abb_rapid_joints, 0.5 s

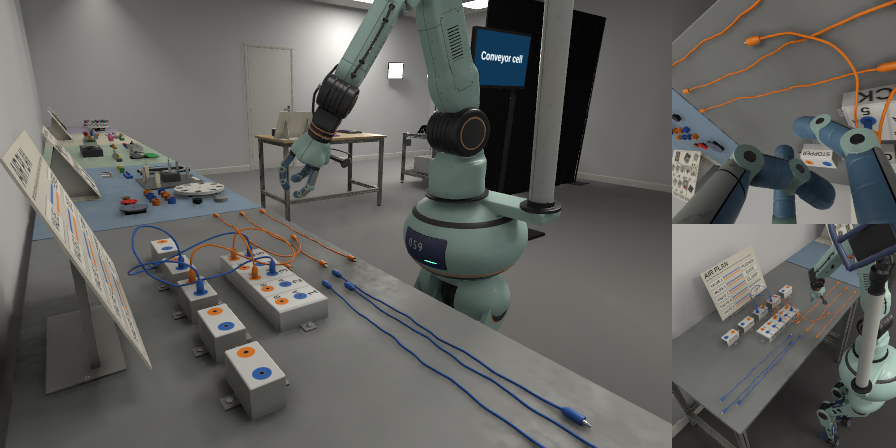R joints 9 7 134 -60 28 11, 366 -164 177, 20 -46 -87, 84 53 -9, 27, tips 0 28 103, 15 9 147, -15 9 146. Torso joints 286. Base. Camera 826 714 390, -53 -79 -30, -83 55 1
MoveAbsJ [8.6,6.6,134.1,-59.7,28.1,10.7], vmax, fine, tool0;
g_MoveTo 26.5;
Set_thumb [0.0,28.4,102.5];
Set_index [15.3,8.8,146.9];
Set_middle [-15.2,9.2,146.1];
Set_torso [286.0];
Set_base [0.0,0.0,0.0];

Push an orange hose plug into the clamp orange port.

MoveAbsJ [9.9,22.9,131.6,-72.7,38.4,-15.7], vmax, fine, tool0;
g_MoveTo 26.2;
Set_thumb [0.0,28.4,102.3];
Set_middle [-15.2,9.1,146.1];
Set_base [-0.1,0.0,0.0];
